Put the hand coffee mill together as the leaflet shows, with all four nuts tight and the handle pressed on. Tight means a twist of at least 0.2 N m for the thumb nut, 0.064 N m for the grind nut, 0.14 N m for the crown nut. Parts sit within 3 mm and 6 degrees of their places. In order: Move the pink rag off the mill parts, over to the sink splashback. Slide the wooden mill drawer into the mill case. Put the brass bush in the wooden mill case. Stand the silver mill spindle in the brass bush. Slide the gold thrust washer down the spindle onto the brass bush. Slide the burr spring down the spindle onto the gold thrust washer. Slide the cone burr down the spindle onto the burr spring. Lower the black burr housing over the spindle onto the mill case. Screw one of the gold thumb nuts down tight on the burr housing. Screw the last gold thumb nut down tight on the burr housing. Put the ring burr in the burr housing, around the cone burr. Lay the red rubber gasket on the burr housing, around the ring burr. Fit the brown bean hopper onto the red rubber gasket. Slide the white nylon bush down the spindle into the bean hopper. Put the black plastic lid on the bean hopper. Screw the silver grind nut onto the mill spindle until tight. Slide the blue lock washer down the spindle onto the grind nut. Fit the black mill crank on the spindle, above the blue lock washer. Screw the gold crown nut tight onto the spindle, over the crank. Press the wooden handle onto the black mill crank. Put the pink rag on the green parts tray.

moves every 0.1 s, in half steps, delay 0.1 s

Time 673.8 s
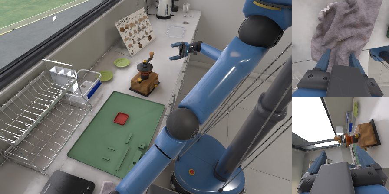C545 R544672525407500462500600500094e639655481 L478718289500600501567499574061e528613330

Le502500502
Le502500500
L500500500500500500490
L500500500500500500490
L500498500500500500490
hold
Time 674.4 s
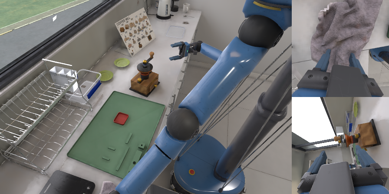C545 R544672525407500462500600500094e639655481 L478718289500600501567499574060e528613331

L500498500500500500490
L500500500500500500490
L500500500500500500490
L502500500500500500490
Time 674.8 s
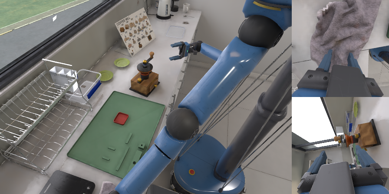C545 R544672525407500462500600500094e639655481 L478718289500600501567499574041e528613331

L500498500500500500460
hold
L500500500
hold
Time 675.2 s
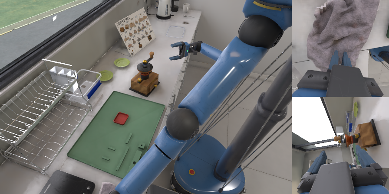C545 R544672525407500462500600500094e639655481 L478718289500600501567499574009e528613331

hold
hold
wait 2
L500494498
L498490498
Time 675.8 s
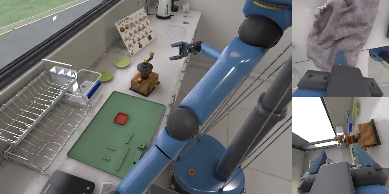C545 R544672525407500462500600500094e639655481 L478718289500600501567499574000e528613331

L498492500
hold
hold
hold
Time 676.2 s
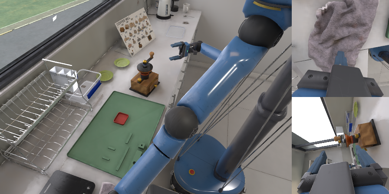C545 R544672525407500462500600500094e639655481 L478717289500600501567499574000e526609329

R500504500 L500502500e496496498
R500514500e500514500 L500512500e496506498
R500522500e500524500 L502522500e498520498
R500520500e500522500 L502524500e500522500
R500510500
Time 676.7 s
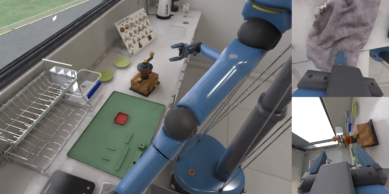C545 R544675525407500462500600500094e639658481 L478720289500600501567499574000e525611329

hold
hold
hold
L500500500
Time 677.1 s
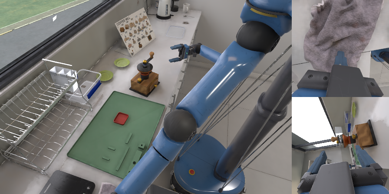C545 R544677525407500462500600500094e639659481 L478721289500600501567499574000e526612329

hold
R500490500e500490500 L500490500e498486498
R500474500e500476500 L500474500e498470498
R502466500e500464500 L500464498e500464500
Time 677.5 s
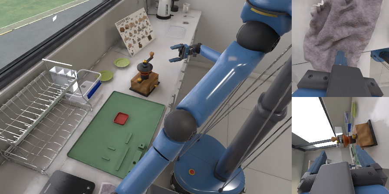C545 R544676525407500462500600500094e639658481 L478720289500600501567499574000e525612329

R502470500e500466500 L502468500e502470500
R502482500 L502482500
R500494500
hold
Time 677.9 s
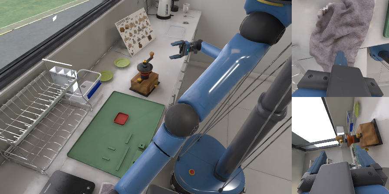C545 R544670525407500462500600500094e639652481 L478714288500600501567499574000e525605329

hold
hold
hold
hold
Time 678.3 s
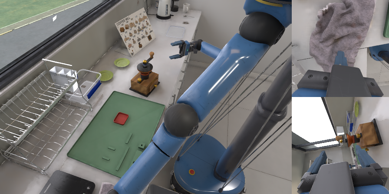C545 R544670525407500462500600500094e639653481 L478714288500600501567499574000e525605329

L500498500e503506504
L496498498
L495496495
L495494495e511524509
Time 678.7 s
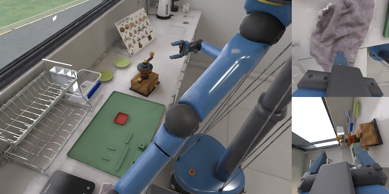C545 R544670525407500462500600500094e639652481 L477714288500600501567499574000e527609330

L495492495e515530512
L498490498e522540519
L502486498
L504484500
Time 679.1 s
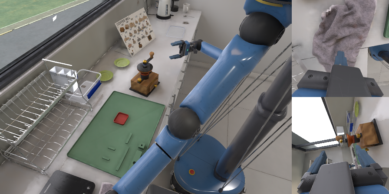C545 R544670525407500462500600500094e639653481 L477712287500600501567499574000e530615332

L505484505
L507484505
L507488505498500500500
L505490505
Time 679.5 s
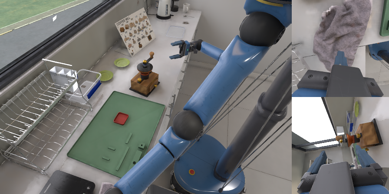C545 R544670525407500462500600500094e639653481 L478709288500600501567499574000e535623337

L503494504
hold
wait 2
L500500500500500500540
L500500500500500500540
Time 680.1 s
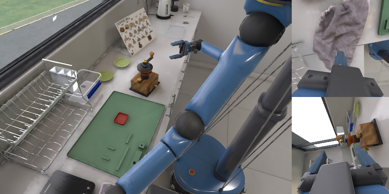C545 R544670525407500462500600500094e639653481 L478707289500600500567500574000e537626338

L500498500500500500540
L502498500500500500540
L502500500500500500540
hold
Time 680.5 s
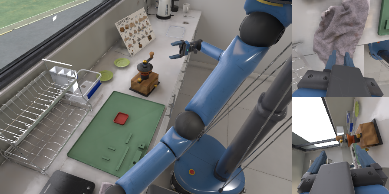C545 R544670525407500462500600500094e639653481 L479707289500600500567500574042e537626339

hold
hold
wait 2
R500500500 L500500500
R500510500e500508500 L500510500e500508498
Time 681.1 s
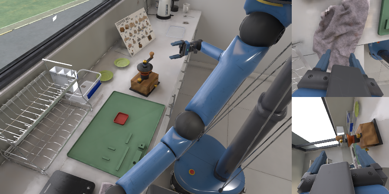C545 R544670525407500462500600500094e639653481 L479707289500600500567500574061e537626338

R500528500e500526500 L500528500e500526498
R500542500e500540500 L500542500e500540498
R500546500e500544502 L500548500e500542498
R500544500e500542502 L498544500e500540498
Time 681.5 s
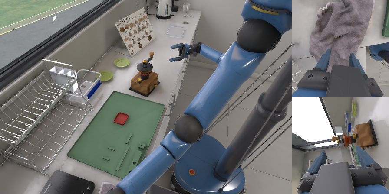C545 R544678525407500462500600500094e639660481 L479716289500600500567500574061e536633338

R500536500e500542500 L500534500e502544500
R500520500 L500518500
Le502512500
hold
